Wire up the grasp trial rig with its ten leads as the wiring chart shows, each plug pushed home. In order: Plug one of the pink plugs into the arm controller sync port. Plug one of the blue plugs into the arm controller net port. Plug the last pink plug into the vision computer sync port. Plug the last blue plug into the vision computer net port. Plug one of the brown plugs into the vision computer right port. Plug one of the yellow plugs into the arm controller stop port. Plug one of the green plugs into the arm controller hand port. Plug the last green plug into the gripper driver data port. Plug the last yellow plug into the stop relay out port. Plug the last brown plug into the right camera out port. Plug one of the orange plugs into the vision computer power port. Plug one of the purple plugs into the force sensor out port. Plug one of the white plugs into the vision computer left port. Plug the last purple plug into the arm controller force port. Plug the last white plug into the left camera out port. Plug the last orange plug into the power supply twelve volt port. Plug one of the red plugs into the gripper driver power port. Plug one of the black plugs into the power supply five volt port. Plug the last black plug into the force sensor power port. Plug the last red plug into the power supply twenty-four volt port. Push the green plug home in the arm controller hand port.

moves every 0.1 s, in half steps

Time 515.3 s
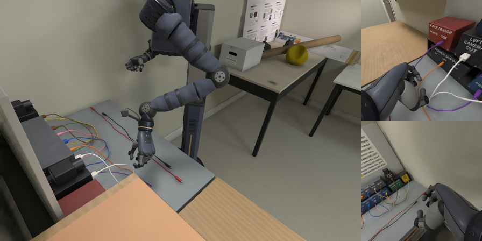C537 R436643564489553416401500513015t517525606i518568607m506544574r490540566l479539559e542608586 L461667401453586481454495588011t518471606i518435608m507456574r490460566l478461560e542592449

L510484561496532499500e535460516
L508484560496532499500
L504486561496532499500e526462511
L498488562496532499500
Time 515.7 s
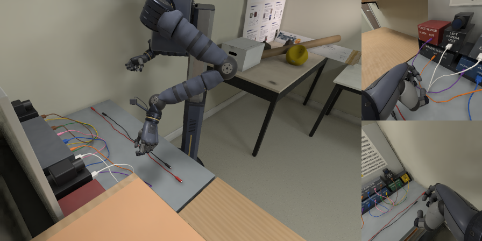C537 R436643564489553416401500513015t517525606i518568607m506544574r490540566l479539559e542608586 L462664415451586490476498597011t518471606i518435608m507456574r490460566l478461560e549584453

L486492565496532499500
L477496568498530499500e505492504
L467502568500530500500e495500480
L461506566500530500500e484508460
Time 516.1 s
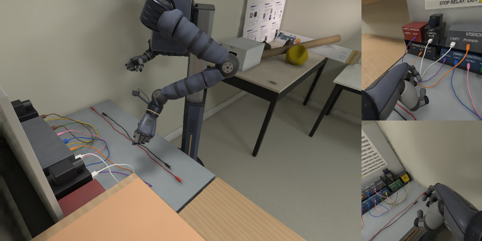C537 R436643564489553416401500514015t517525606i518568607m506544574r490540566l479539559e542608586 L457663430450587500499500600011t518471606i518435608m507456574r490460566l478461560e550582453

L458506563500530500500
L458506563500528500500e481518478
L459506566502528501500
L459504566502530501500
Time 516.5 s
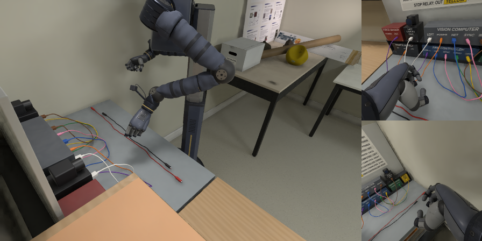C537 R436643564489553416401500513015t517525606i518568607m506544574r490540566l479539559e542608586 L447665445451587511521499598011t518471606i518435608m507456574r490460566l478461560e546586447

L460506564500528500500
L458506561500528500500e471532484
L456506563500526500500
L456506563502524501500
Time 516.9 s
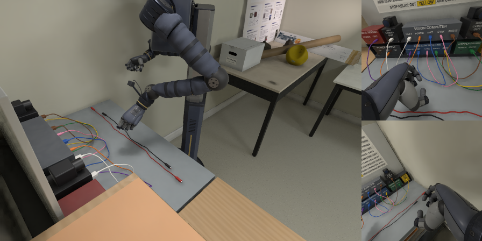C537 R436643564489553416401500514015t517525606i518568607m506544574r490540566l479539559e542608586 L438666459454587520540500592011t518471606i518435608m507456574r490460566l478461560e540593445

L454508562502520501500
L452508563500516500500e458546509
L450510563500512500500
L448512560500510500500
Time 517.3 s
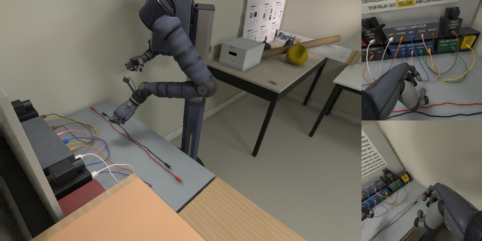C537 R436643564489553416401500514015t517525606i518568607m506544574r490540566l479539559e542608586 L427668473457587525550500587011t518471606i518435608m507456574r490460566l478461560e532603448

L448512560500508500500
L449510559502508501500e449544521
L450510561502510501500e435542501
L450508561500510500500e432540504
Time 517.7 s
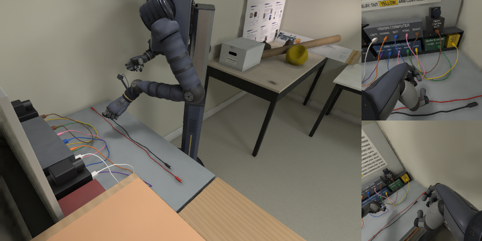C537 R436643564489553416401500514015t517525606i518568607m506544574r490540566l479539559e542608586 L416670486458586528556500583011t518471606i518435608m507456574r490460566l478461560e520613452

L449508559500508500500e434536513
L451510559500510500500e429532510
L448510560500510500500e424530506
L446508560501510498500e421526507
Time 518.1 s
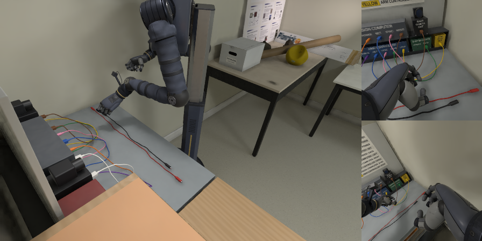C537 R436643564489553416401500514015t517525606i518568607m506544574r490540566l479539559e542608586 L405673500460586531561500579011t518471606i518435608m507456574r490460566l478461560e504620455

L446508560501510498500e420522511
L448510560500508500500e422518514
L448510560502508501500e422514518
L448510560502508501500e422510520
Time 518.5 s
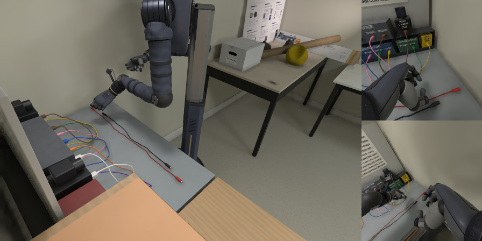C537 R436643564489553416401500514015t517525606i518568607m506544574r490540566l479539559e542608586 L393675513462586534566500575011t518471606i518435608m507456574r490460566l478461560e487624458

L451514559500508500500
L451518557500506500500
L453522560502504501500e449502550
L453526560503502503500
